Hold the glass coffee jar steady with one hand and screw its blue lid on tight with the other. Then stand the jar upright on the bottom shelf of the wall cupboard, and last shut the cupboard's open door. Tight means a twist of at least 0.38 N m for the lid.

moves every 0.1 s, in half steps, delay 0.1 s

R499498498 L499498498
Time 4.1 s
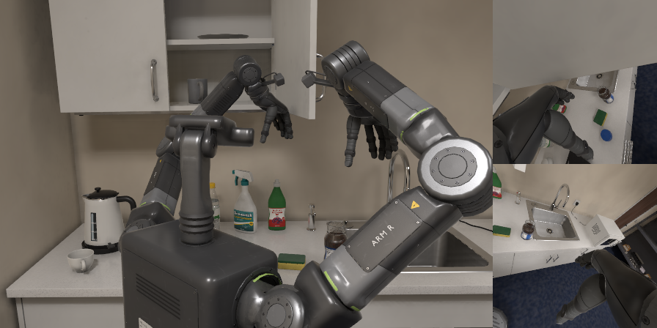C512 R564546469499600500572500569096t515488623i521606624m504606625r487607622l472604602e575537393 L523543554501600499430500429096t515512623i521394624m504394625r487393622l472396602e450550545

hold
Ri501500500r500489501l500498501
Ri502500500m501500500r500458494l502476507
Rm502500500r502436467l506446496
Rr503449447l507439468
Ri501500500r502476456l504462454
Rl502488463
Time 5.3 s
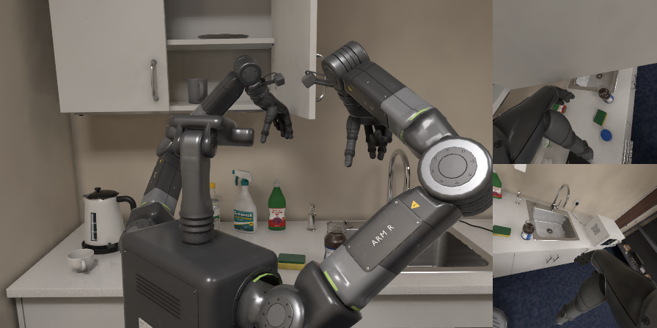C512 R564547470499600500572500569096t515489623i524602625m506605625r490540567l479539560e576537394 L523543554501600499430500429096t515512623i521394624m504394625r487393622l472396602e450550545

R471572550502486501500t500504500i500498500m500495500
R467582556502484501500t500505501i500497500
R467582558503486503500t500511501i500494501m500494500r500500497l500501498
R465582558503486503500t500502500i500499500m500499500r500500499l500501500e512518538
R463584559503484503500t500497500i500502500r500500501l500500501
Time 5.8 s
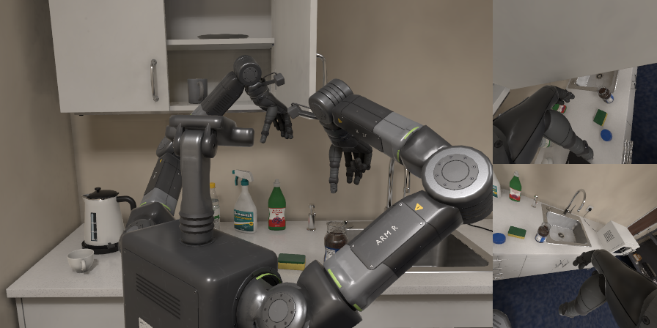C512 R556566483497600502564500577079t515501625i524594626m506595625r490540566l479539559e580542401 L523543554501600499430500429096t515512623i521394624m504394625r487393622l472396602e450550545

R464582561502484501500
R467582562503484503500r500500501
R467582562505484503500
R467580564505486503500
R464576567504486501500
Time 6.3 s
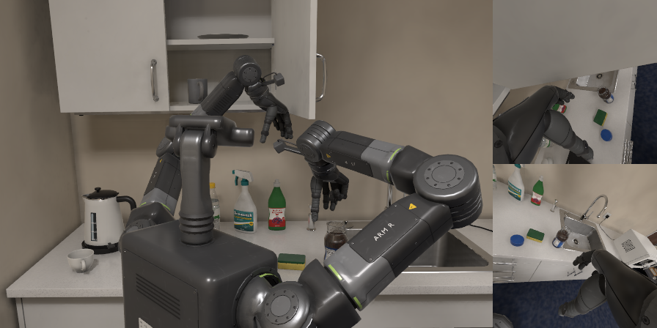C512 R547588500495600503552500585083t515498625i524596626m506596625r490540566l479539560e583548415 L523543554501600499430500429096t515512623i521394624m504394625r487393622l472396602e450550545

R461574570502484501500e492528569
R461572572503484503500e487530569
R464566574505484503500
R468564574505486503500
R472562580505486503500
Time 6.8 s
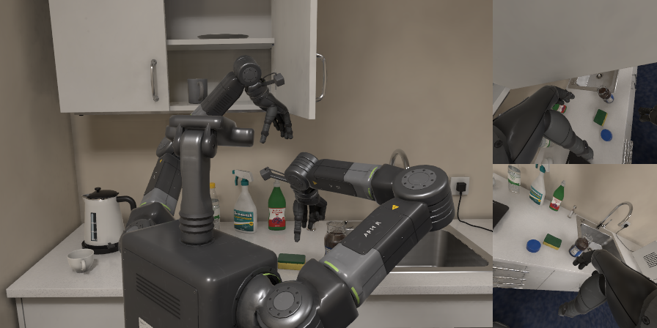C512 R538608519492600505539499592083t515498625i524596626m506596625r490540566l479539560e580557433 L523543554501600499430499429096t515512623i521394624m504394625r487393622l472396602e450550545

R475560583504484501500
R476558587504484501500
R474556587505486503500
R472556588505486503500
R470554588504486501500e457574565
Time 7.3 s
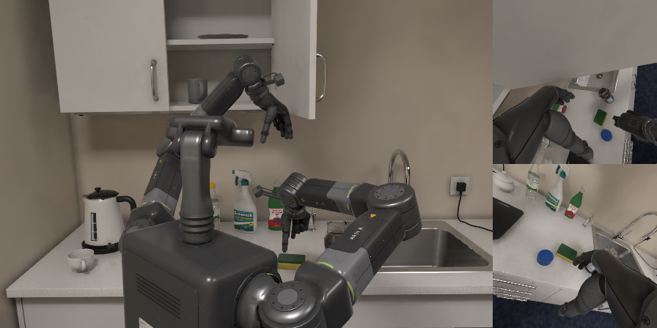C512 R530624542489599506526497596083t515498625i524596626m506596625r490540566l479539560e573569451 L523543554501600499430500429096t515512623i521394624m504394625r487393622l472396602e450550545

R472552588504486501500e448576564
R473550585505486503500e442570557
R476548578505486503500e436558551
R478538565504488501500
R482528551504492501500
